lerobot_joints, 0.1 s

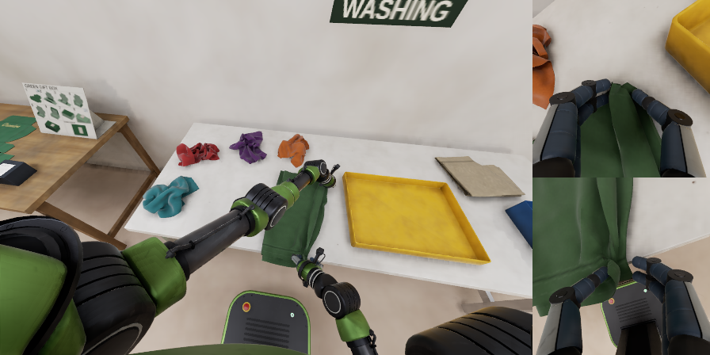R joints -22 -45 135 31 -42 104, 313 -117 24, 52 -1 -85, -26 -96 -14, 31, tips 0 -25 145, 12 23 147, -12 23 146. L joints -32 53 22 36 -49 49, 737 -216 29, 67 -17 -72, -54 -78 -32, 30, tips 0 24 145, 12 -23 146, -12 -23 146. Torso joints 572. Base. Head 8 52. Camera 107 9 791, 61 9 -79, 14 -99 0
{"right_j1.pos": -22.2, "right_j2.pos": -44.7, "right_j3.pos": 135.1, "right_j4.pos": 31.5, "right_j5.pos": -41.7, "right_j6.pos": 103.6, "right_grip.pos": 24, "right_thumb_x.pos": 0.0, "right_thumb_y.pos": -24.6, "right_thumb_z.pos": 145.0, "right_index_x.pos": 11.5, "right_index_y.pos": 23.2, "right_index_z.pos": 146.6, "right_middle_x.pos": -11.5, "right_middle_y.pos": 22.9, "right_middle_z.pos": 146.2, "left_j1.pos": -32.1, "left_j2.pos": 53.0, "left_j3.pos": 22.0, "left_j4.pos": 36.4, "left_j5.pos": -49.1, "left_j6.pos": 48.5, "left_grip.pos": 24, "left_thumb_x.pos": 0.0, "left_thumb_y.pos": 23.9, "left_thumb_z.pos": 145.0, "left_index_x.pos": 11.5, "left_index_y.pos": -22.9, "left_index_z.pos": 146.5, "left_middle_x.pos": -11.5, "left_middle_y.pos": -23.1, "left_middle_z.pos": 146.4, "t1.pos": 571.9, "forward.pos": 0.0, "left.pos": 0.0, "turn_left.pos": 0.0, "pan.pos": 8.0, "tilt.pos": 52.0}

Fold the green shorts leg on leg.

{"right_j1.pos": -23.0, "right_j2.pos": -44.2, "right_j3.pos": 135.9, "right_j4.pos": 24.4, "right_j5.pos": -45.7, "right_j6.pos": 105.1, "right_grip.pos": 24, "right_thumb_x.pos": 0.0, "right_thumb_y.pos": -24.6, "right_thumb_z.pos": 145.0, "right_index_x.pos": 11.5, "right_index_y.pos": 23.4, "right_index_z.pos": 146.6, "right_middle_x.pos": -11.5, "right_middle_y.pos": 22.8, "right_middle_z.pos": 146.3, "left_j1.pos": -33.1, "left_j2.pos": 51.5, "left_j3.pos": 23.1, "left_j4.pos": 40.0, "left_j5.pos": -43.8, "left_j6.pos": 48.9, "left_grip.pos": 24, "left_thumb_x.pos": 0.0, "left_thumb_y.pos": 24.0, "left_thumb_z.pos": 145.1, "left_index_x.pos": 11.5, "left_index_y.pos": -22.8, "left_index_z.pos": 146.5, "left_middle_x.pos": -11.5, "left_middle_y.pos": -23.2, "left_middle_z.pos": 146.3, "t1.pos": 571.9, "forward.pos": 0.0, "left.pos": -0.1, "turn_left.pos": 0.0, "pan.pos": 8.0, "tilt.pos": 52.0}
